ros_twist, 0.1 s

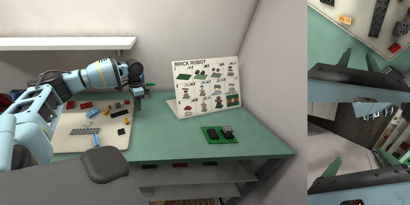R 270 -310 326, 0 0 -100, 0 100 0, 110. L 469 511 54, -1 0 -100, 29 96 0, 46. Base. Head 48 34. Camera 193 66 424, 55 62 -56, 75 -66 0

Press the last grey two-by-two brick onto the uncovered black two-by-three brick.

right_twist: {linear: {x: 0.000, y: 0.000, z: 0.000}, angular: {x: 0.00, y: 0.00, z: 0.00}}
right_gripper: {position: 0.110}
left_twist: {linear: {x: -0.112, y: 0.273, z: 0.005}, angular: {x: -0.03, y: -0.05, z: 0.19}}
left_gripper: {position: 0.046}
cmd_vel: {linear: {x: 0.000, y: 0.000}, angular: {z: 0.00}}
head: {pan: 0.00, tilt: 0.00}
